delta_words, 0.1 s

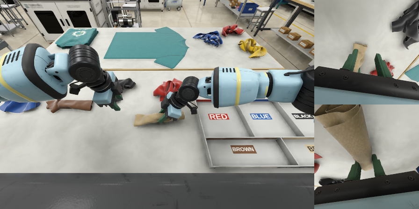R 18 490 307, -47 88 -1, 0 -1 -100, 28. L -158 384 311, 11 97 19, 0 -20 98, 44. Base. Head 0 52. Camera 1360, 0 79 62, 100 0 0

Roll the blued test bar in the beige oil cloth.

R down 7 away 14 tipaway 0 close 10 L left 7 down 1 away 4 tipnear 4 tipleft 2 E500500
